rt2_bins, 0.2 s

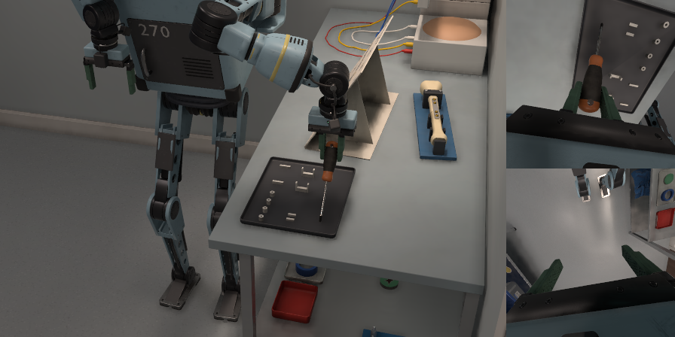R 278 -111 203, 0 0 -100, 0 100 0, 110. L 348 519 128, 0 1 -100, 1 -100 -1, 32. Base. Camera 1792 782 1060, -79 -26 -55, -29 96 -2

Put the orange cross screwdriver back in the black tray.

0 128 128 128 128 128 128 0 111 128 106 128 128 128 186 128 128 128
